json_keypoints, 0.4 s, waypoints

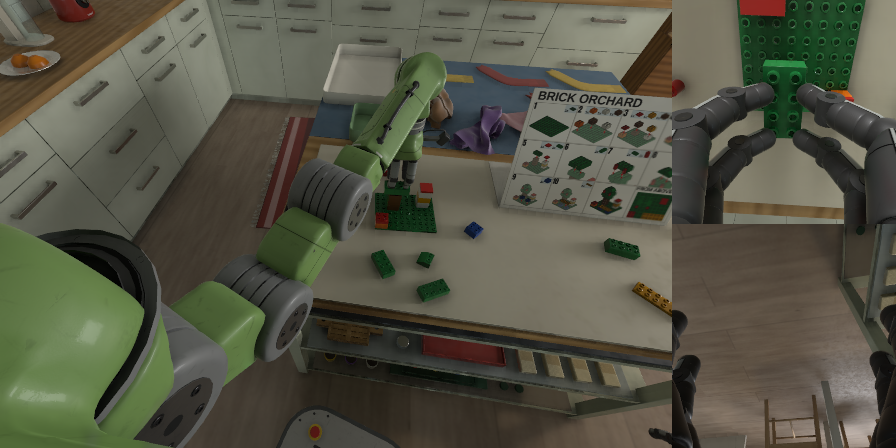R 306 -528 824, 3 -21 -98, 99 12 0, 126, tips 18 -74 147, 18 74 147, -18 74 147, -18 -74 147. L 671 109 978, 0 -1 -100, -95 -33 0, 14, tips 19 16 147, 18 -15 146, -18 -13 147, -18 15 146. Base. Head 24 52. Camera 102 29 1509, 56 25 -79, 40 -92 0
{"right": {"points": [302.7, -503.5, 941.0, 233.6, -537.2, 823.3, 378.6, -519.1, 823.8], "thumb": [18.4, -73.9, 146.7], "index": [18.4, 73.7, 146.7], "middle": [-18.4, 73.7, 146.7], "ring": [-18.4, -73.7, 146.7]}, "left": {"points": [671.7, 109.7, 1098.4, 655.0, 103.5, 978.5, 687.5, 114.7, 978.3], "thumb": [18.6, 15.6, 146.7], "index": [18.4, -14.8, 146.5], "middle": [-18.4, -13.4, 146.5], "ring": [-18.4, 14.9, 146.3]}, "base": [0.0, 0.0, 0.000], "head": [0.411, 0.909]}

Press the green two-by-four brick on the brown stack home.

{"right": {"points": [302.6, -503.3, 941.0, 233.6, -537.0, 823.4, 378.6, -519.0, 823.9], "index": [18.4, 73.6, 146.7], "middle": [-18.4, 73.6, 146.7], "ring": [-18.4, -73.6, 146.7]}, "left": {"points": [671.8, 109.6, 1098.4, 662.0, 105.8, 978.5, 680.9, 112.3, 978.4], "thumb": [18.6, 6.4, 147.0], "index": [18.4, -6.0, 146.9], "middle": [-18.4, -4.6, 147.0], "ring": [-18.4, 7.7, 146.7]}, "base": [0.1, -0.1, 0.000], "head": [0.413, 0.909]}
